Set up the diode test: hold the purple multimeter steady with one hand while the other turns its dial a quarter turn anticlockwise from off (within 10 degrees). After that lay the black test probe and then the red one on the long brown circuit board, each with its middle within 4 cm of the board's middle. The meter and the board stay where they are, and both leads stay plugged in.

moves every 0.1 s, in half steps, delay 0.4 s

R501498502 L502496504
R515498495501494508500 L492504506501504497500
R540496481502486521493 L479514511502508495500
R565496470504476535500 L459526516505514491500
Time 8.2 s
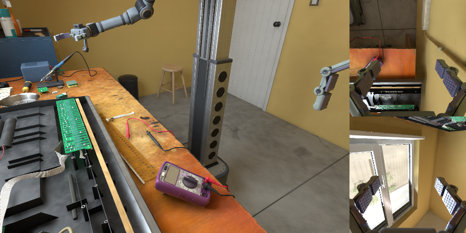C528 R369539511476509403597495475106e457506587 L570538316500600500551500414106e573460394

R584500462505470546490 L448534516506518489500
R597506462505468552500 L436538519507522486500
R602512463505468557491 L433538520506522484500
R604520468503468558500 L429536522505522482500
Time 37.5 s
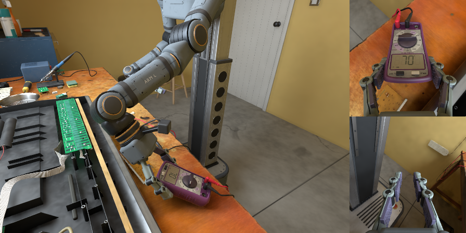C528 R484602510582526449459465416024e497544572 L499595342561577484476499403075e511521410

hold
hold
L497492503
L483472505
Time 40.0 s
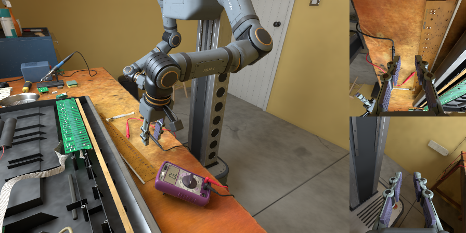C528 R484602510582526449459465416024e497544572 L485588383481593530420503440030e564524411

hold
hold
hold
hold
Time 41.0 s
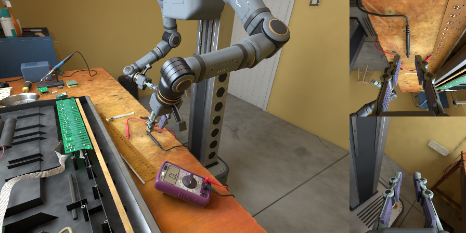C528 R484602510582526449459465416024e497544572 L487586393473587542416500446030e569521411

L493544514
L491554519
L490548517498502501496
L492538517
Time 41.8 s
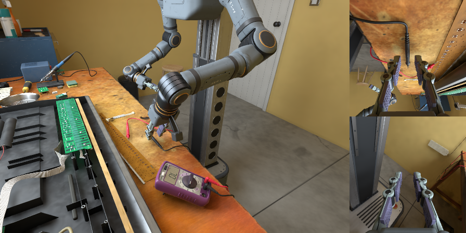C528 R484602510582526449459465416024e497544572 L484597396473586543415500447026e564529418

L501498502500500500474
hold
hold
hold
hold
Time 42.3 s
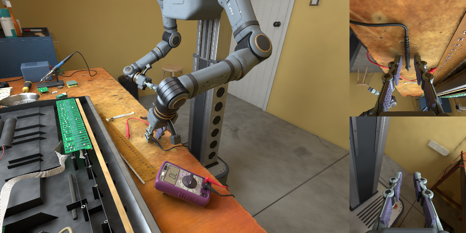C528 R484602510582526449459465416024e497544572 L484599396473587542415500447026e563531419

hold
hold
hold
L498478501498498501500
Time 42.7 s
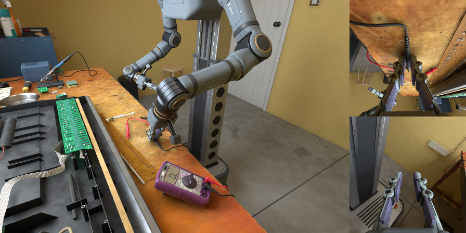C528 R484602510582526449459465416024e497544572 L484599396473587542415500447009e563531419

L494462501498496501500
L473458498494490507500
L450470495492484512500
L433482492489478516500
L426490490487476516500
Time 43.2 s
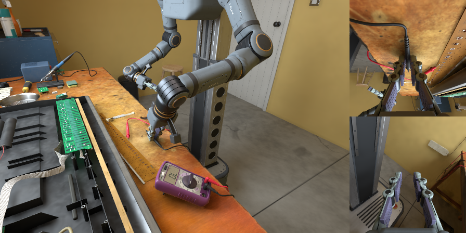C528 R484602510582526449459465416024e497544572 L483596396473587541416499446009e565529418

L429494492487476514500
L434498494487476514500
L442502492488478514500
L449506492490482511500
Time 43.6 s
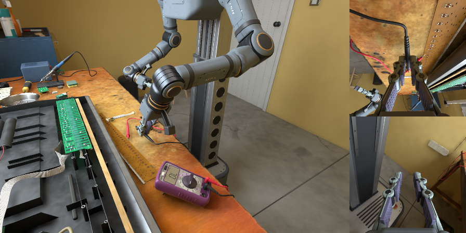C528 R484602510582526449459465416024e497544572 L473593395461586532423489437009e563531419

L460514493492488508500
L471522493493492505500
L484522494
L492518497
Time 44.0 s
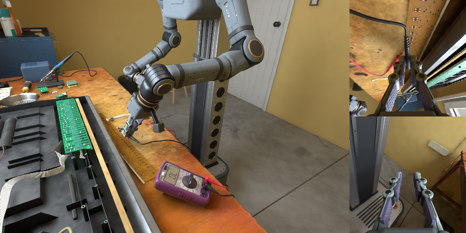C528 R484602510582526449459465416024e497544572 L462593393452585521433480429009e559534423

hold
hold
hold
hold
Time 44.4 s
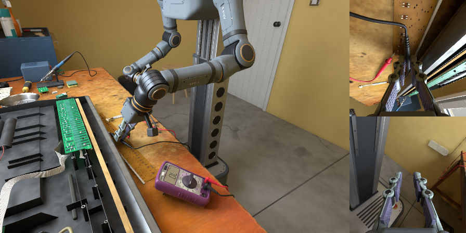C528 R484602510582526449459465416024e497544572 L457597392448584516437476426009e554538426

L501498502500500500514
L501498502500500500509
hold
hold
L504494500
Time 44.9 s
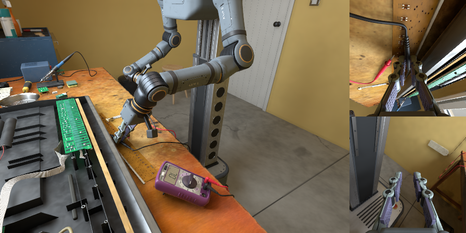C528 R484602510582526449459465416024e497544572 L457598392448584516437475426009e553538427

L515474494
L527450493
L535432506503508497500
L535430526506520493500
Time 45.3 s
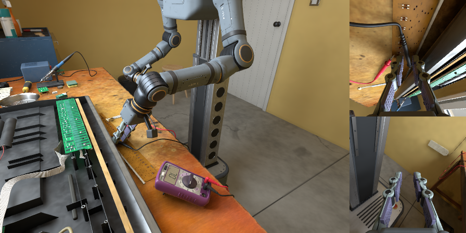C528 R484602510582526449459465416024e497544572 L457598392448584516437475426018e553538427

L517458545509536490500
L498492555511548484504
L484510553512552482500
L481506543511552480508
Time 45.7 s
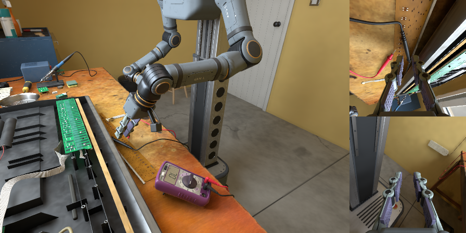C528 R484602510582526449459465416024e497544572 L462589391450585518435477428018e561533421

L486500534510548483500
L492496532509544485506
L496496530508536488500
L498496525507528491500
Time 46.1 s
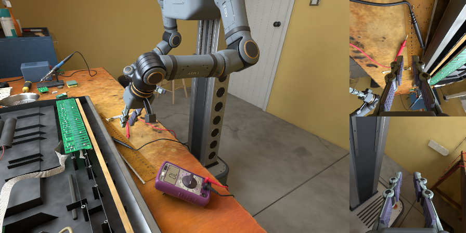C528 R484602510582526449459465416024e497544572 L462587399463587533418486445018e553536422

L498496516
hold
hold
hold
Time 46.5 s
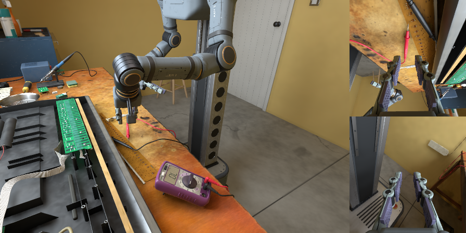C528 R484602510582526449459465416024e497544572 L460587406485587547404498472030e534539425

L499522509500502500500
L496544517
L494556522
L495550519498500501496
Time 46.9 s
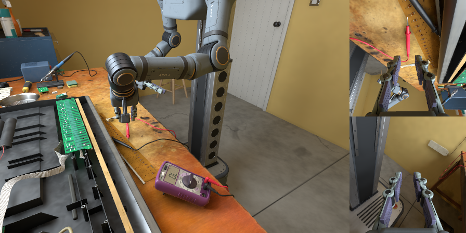C528 R484602510582526449459465416024e497544572 L460586407488587549403500476030e533539425

L496538517
L499526513
L499514507
hold
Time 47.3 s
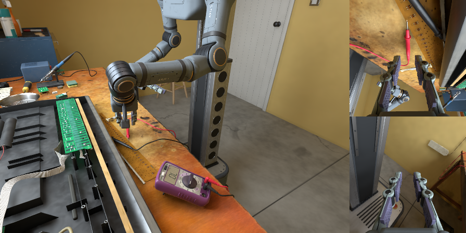C528 R484602510582526449459465416024e497544572 L459594409489586549403500477030e531540429

hold
L501498502500500500474
hold
hold
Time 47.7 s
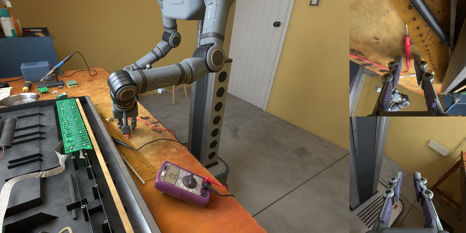C528 R484602510582526449459465416024e497544572 L458599411489587549403500477026e530541431

hold
hold
hold
L500480500
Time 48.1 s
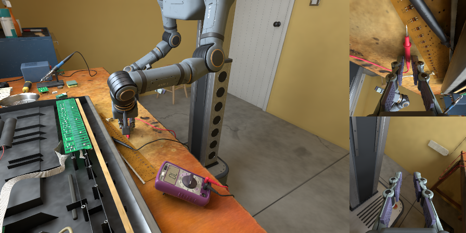C528 R484602510582526449459465416024e497544572 L458599411489587549403500477010e530541431

L499464498499496503500
L497460497496488506500
L496472495495480509500
L492484492496474511500
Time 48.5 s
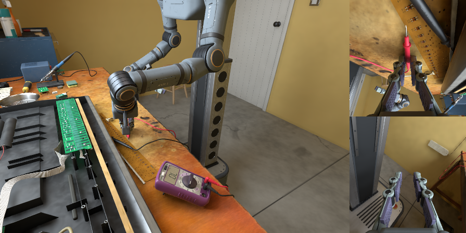C528 R484602510582526449459465416024e497544572 L458599411489587549403500477009e530541431

L489490490496470511500
L489494490494470511500
L489496490494470511500
L490498491493470514500
